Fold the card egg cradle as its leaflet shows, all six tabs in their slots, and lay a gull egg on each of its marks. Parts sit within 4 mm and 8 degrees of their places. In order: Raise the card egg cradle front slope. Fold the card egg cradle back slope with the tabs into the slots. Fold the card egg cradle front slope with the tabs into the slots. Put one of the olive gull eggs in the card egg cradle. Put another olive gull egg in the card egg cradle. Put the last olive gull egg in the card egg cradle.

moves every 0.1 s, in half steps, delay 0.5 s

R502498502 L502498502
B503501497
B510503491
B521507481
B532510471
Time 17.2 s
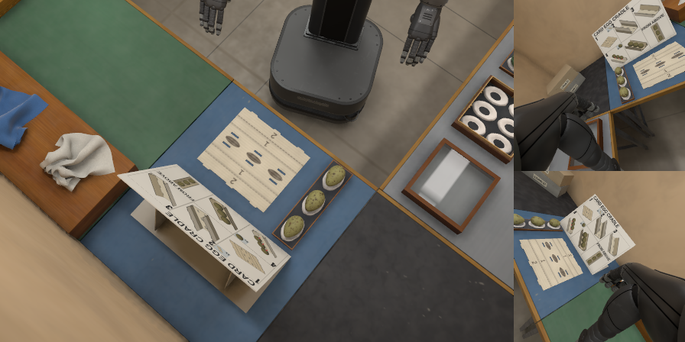C572 R481785445500600500471500404081t513490603i518589604m503590605r489590602l476588586e450761531 L596782424500600500529500596081t513510603i518411604m503410605r489410602l476412586e671724478

L500504492 B541512463
B548514456
B554516451
B558516447
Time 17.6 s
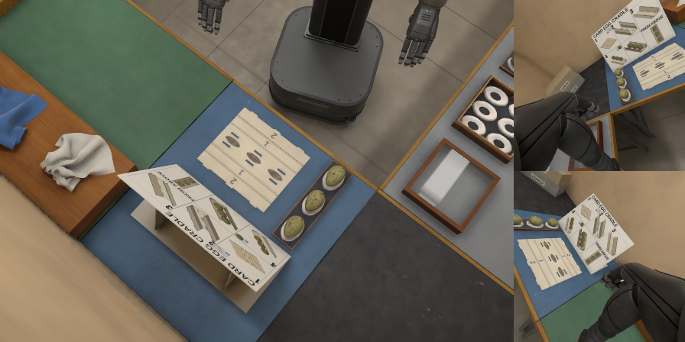C572 R479784445500600500469500405081t513490603i518589604m503590605r489590602l476588586e450761531 L594782422500600500531500595081t513510603i518411604m503410605r489410602l476412586e670724475

B559516446
B558516447
B555516450
B550515455
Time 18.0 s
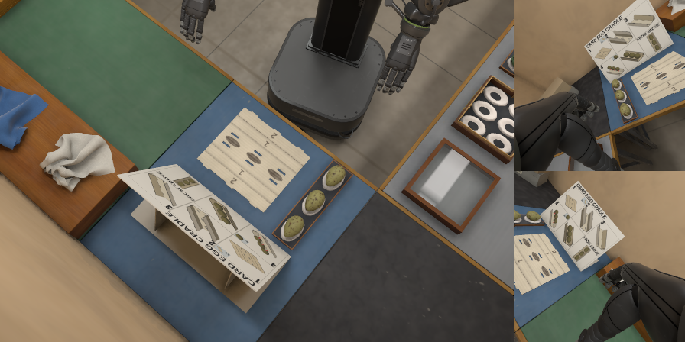C572 R466785437500600500457500410081t513490603i518589604m503590605r489590602l476588586e448761526 L576782399500600500543500590081t513510603i518411604m503410605r489410602l476412586e658724441

B543513461
B534510469
R502498506 B524507478
B513504488
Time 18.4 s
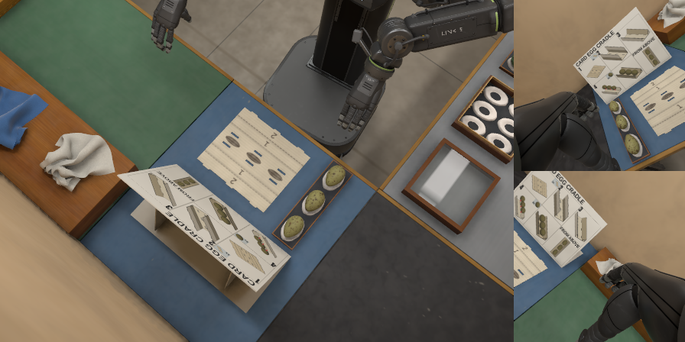C572 R451785431500600500445500416081t513490603i518589604m503590605r489590602l476588586e446761523 L555782378500600500555500584081t513510603i518411604m503410605r489410602l476412586e645724414

hold
hold
hold
hold
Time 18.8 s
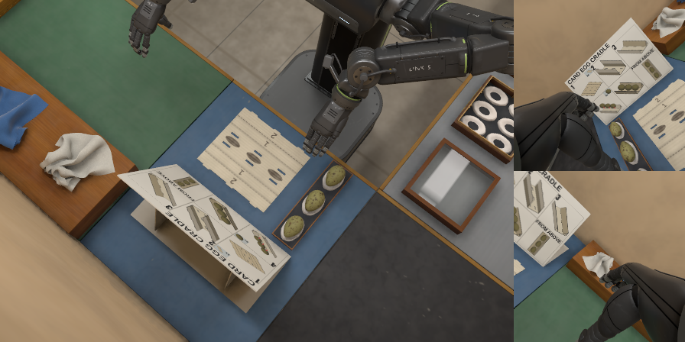C572 R439785428500600500437500422081t513490603i518589604m503590605r489590602l476588586e443761520 L537782364500600500563500578081t513510603i518411604m503410605r489410602l476412586e629724388

hold
hold
hold
hold
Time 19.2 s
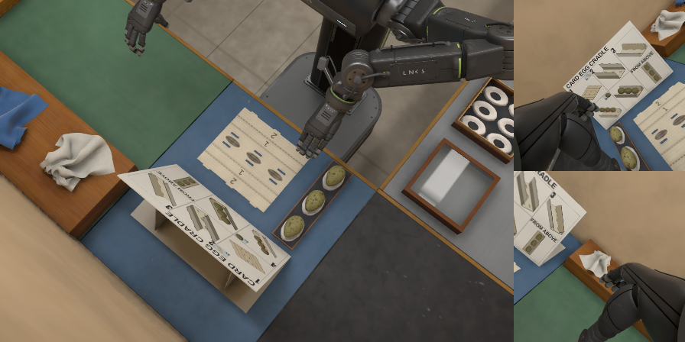C572 R438784429500600500436500423081t513490603i518589604m503590605r489590602l476588586e443761519 L535782364500600500564500577081t513510603i518411604m503410605r489410602l476412586e625724384

hold
hold
hold
R502496500 L502496500
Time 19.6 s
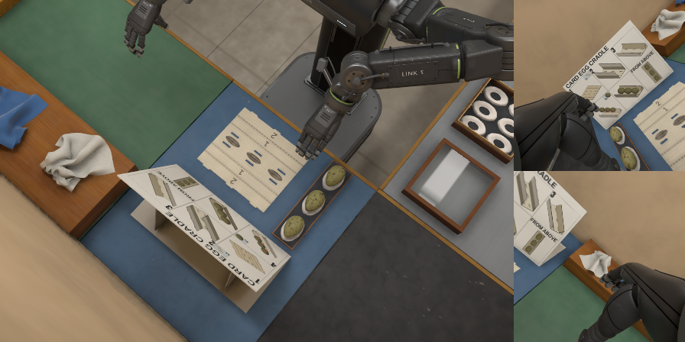C572 R437785428500600500436500423081t513490603i518589604m503590605r489590602l476588586e443761519 L535782363500600500564500577081t513510603i518411604m503410605r489410602l476412586e625724384

R502484502e500486498 L502486502e498486500
R502468502e500470498 L502468502e498470500
R502450502e500454498 L502450502e498454500
R502436502e500444496 L502436502e500444502
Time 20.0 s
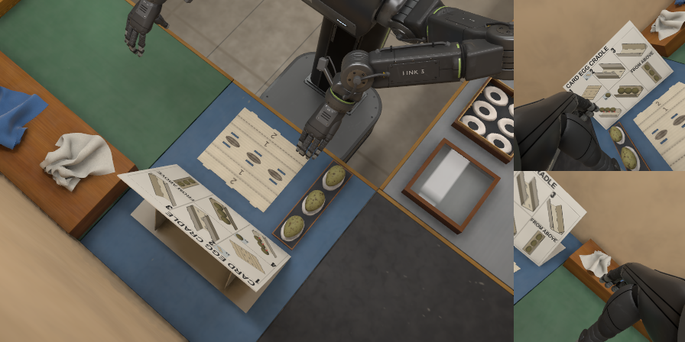C572 R438785428500600500436500423081t513490603i518589604m503590605r489590602l476588586e443761519 L535782363500600500564500577081t513510603i518411604m503410605r489410602l476412586e625724384

R502434502e500442496 L502434502e500442500
R502434502e500440496 L502434502e500440500
R502438502e500440498 L502438502e498440500
R502440500e500440498 L502440500e498440500
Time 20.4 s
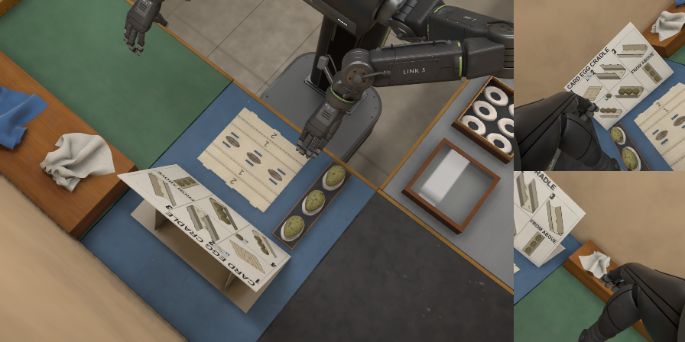C572 R438781428500600500436500423081t513490603i518589604m503590605r489590602l476588586e443757519 L535779363500600500564500577081t513510603i518411604m503410605r489410602l476412586e625720384

R502440500e500442498 L502442500e498442500
R502442500e500444498 L502444500e498444498
R502442502e500444498 L502444502e498444498
R502444502e500444498 L502442502e498444498
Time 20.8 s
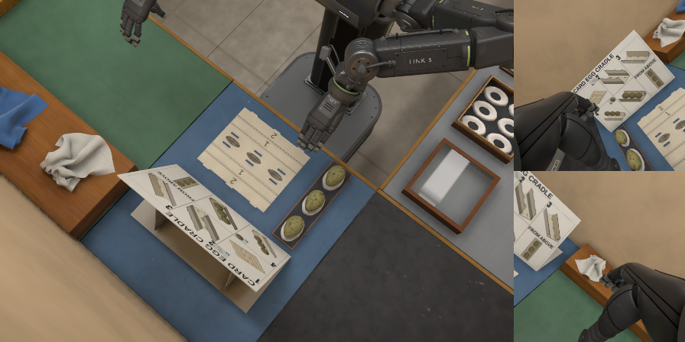C572 R438771428500600500436500423081t513490603i518589604m503590605r489590602l476588586e443748519 L535769363500600500564500577081t513510603i518411604m503410605r489410602l476412586e625711384

R502442502e500444498 L502442502e498442498
R502448502e500444500 L504448502e498442498
R502460502e500452500 L504462502e496450496
hold
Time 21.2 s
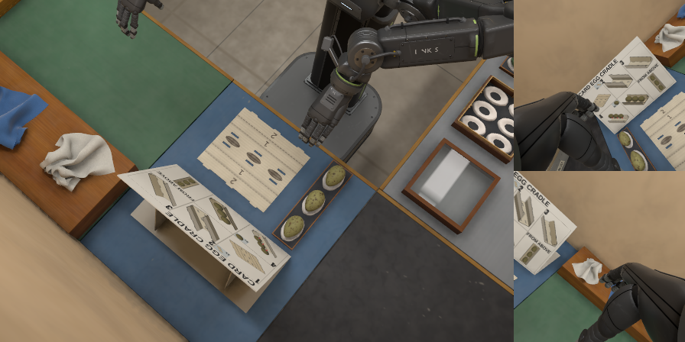C572 R438764428500600500436500423081t513490603i518589604m503590605r489590602l476588586e443742519 L535761363500600500564500577081t513510603i518411604m503410605r489410602l476412586e625705384

L502490502
hold
hold
hold
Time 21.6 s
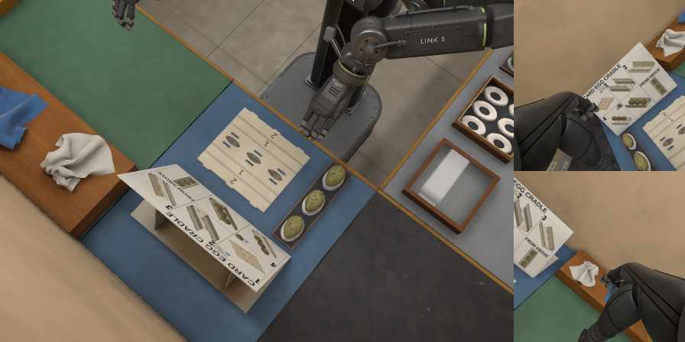C572 R438755428500600500436500423081t513490603i518589604m503590605r489590602l476588586e443731519 L535752363500600500564500577081t513510603i518411604m503410605r489410602l476412586e625694384

hold
hold
Li499500500m500511500r500504501
Li497500500m500533492r500524499l501513505
L502498500i496500500m501547473r501550481l504539502
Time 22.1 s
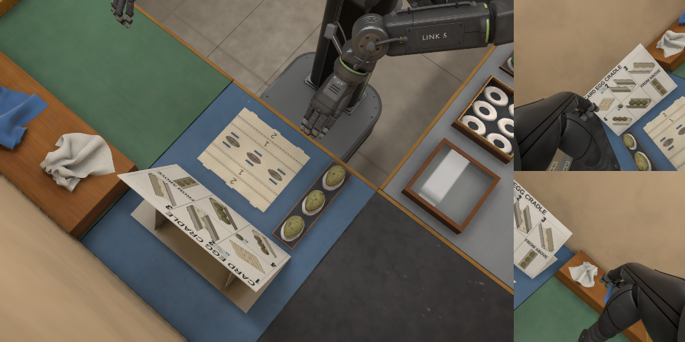C572 R437754428500600500436500423081t513490603i518589604m503590605r489590602l476588586e443729519 L535751363500600500564500577081t513510603i518411604m503410605r489410602l476412586e625692384

Li496500500m502539461r502549460l506553481
Lm502519467r502529457l505539461
Lr501508475l502516466
Lm500501494
Lr500500498l500499494
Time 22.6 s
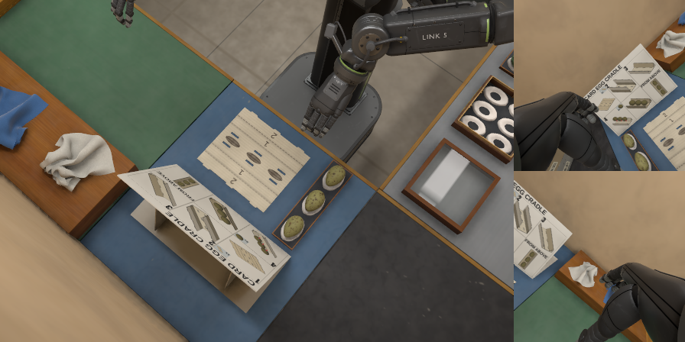C572 R437754428500600500436500423081t513490603i518589604m503590605r489590602l476588586e443729519 L535751363500600500564500577070t513510603i515411604m503444596r489438600l478429591e625692384

Rt502501500i500501500 Lr500500498l500499497
Rt523515502i501505498m500505499r500502500
Rt545540494i502519490m500516497r499509496l499503498 Lr500500498
Rt547564477i504527482m500526491r498520490l496506496
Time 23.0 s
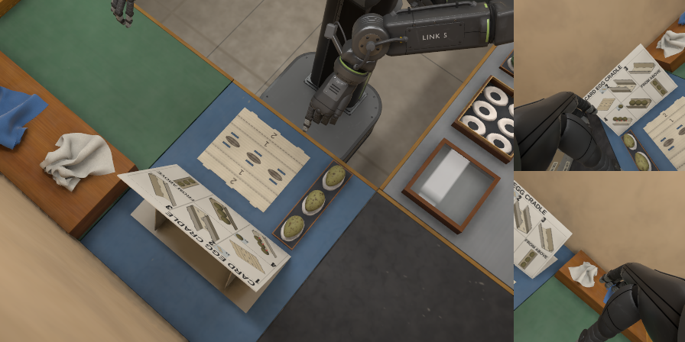C572 R438754428500600500436500423081t513490603i518589604m503590605r489590602l476588586e443729519 L535751363500600500564500577060t513511603i513412604m505463563r491467559l482468553e625692384

Rt521575462i504523482m500530484r497522487l492511491 Lr500499499
Rt491561465m500522485r497521484l492512488
Rt481536479i501504495l494508492
Rt490512493i500500499l497505494
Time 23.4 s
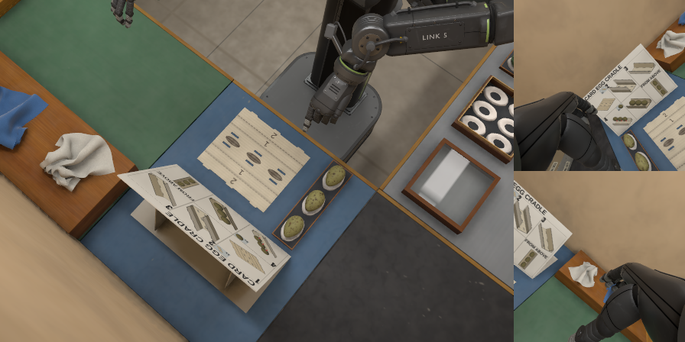C572 R437754428500600500436500423081t526497605i518592603m503593605r489591602l476588586e443729519 L535751363500600500564500577060t513511603i513412604m505464563r491467557l482467551e625692384

Rt495500503i500495505m501486511r500498502l499502497
Rt493493510i502490510m501441518r501468518l501487509
Rt487488513i502480515m501412490r504425508l507452511
Rt481486510i502484511m501428457r506418469l513434486
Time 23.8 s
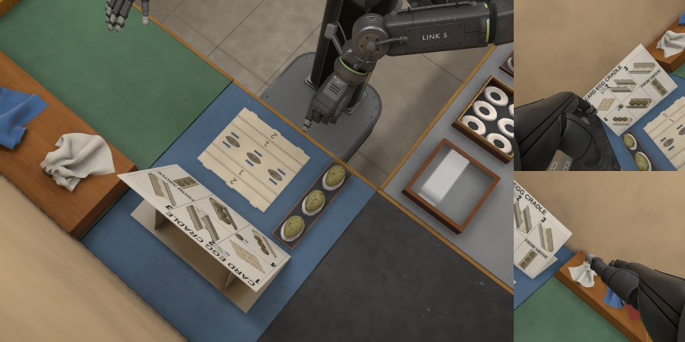C572 R437754428500600500436500423028t554582565i522618584m503627588r486619584l468600576e443729519 L535751363500600500564500577060t513511603i513412604m505464563r491466556l482467550e625692384

Rt484488506m501465450r505446451l512448460
Rt490492503i500492503m500494472r502484463
Rt496497500l503498482
Rt499498500m500500497r500500495l501500495
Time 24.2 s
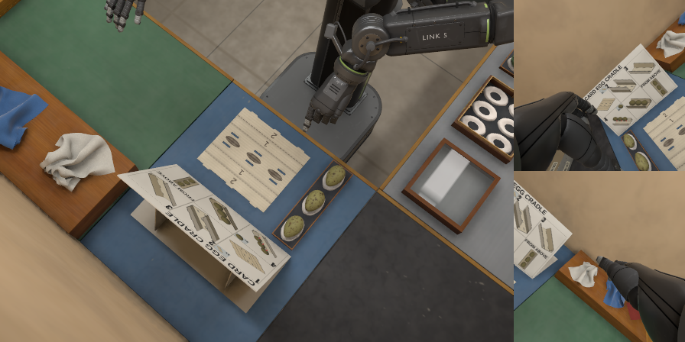C572 R437754428500600500436500423000t544578574i524608594m504568604r487584601l470583588e443729519 L535751363500600500564500577060t513511603i513412604m505464563r491466556l482467550e625692384

Rt500499500r500501496l500501496
Rr500501496l500501497 L506502496500498502500
Rr500500499 L515508487500496504500
Rr500501499 L527516471502490508500
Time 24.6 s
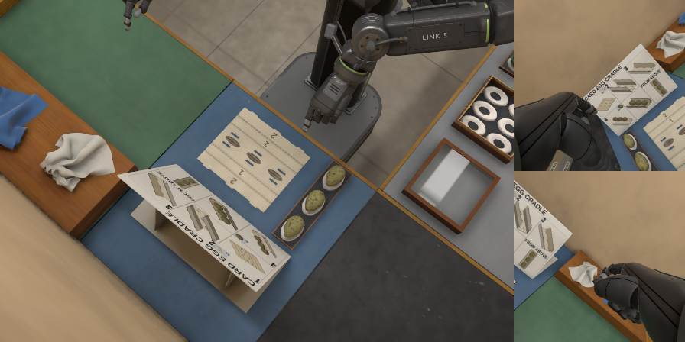C572 R437754428500600500436500423000t528567580i524595601m505534556r492530554l482531550e443729519 L535751363500600500564500577060t513511603i513412604m505464563r491466556l482467550e625692384

L540528456503486512500
R504498500 L555544445505482516500
L563562439505478520500e573594477
L569582439507476524500e581618478
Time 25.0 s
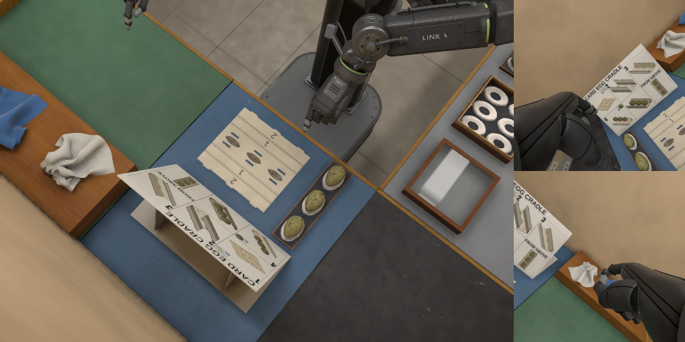C572 R437754428500600500436500423000t528566579i524592602m505534554r492531550l482531546e443729519 L535751363500600500564500577060t513511603i513412604m505464563r491466556l482467550e626693384

L571604447511474527500
L566622461513476529500
L555636477509484526500
L545640488501492520500
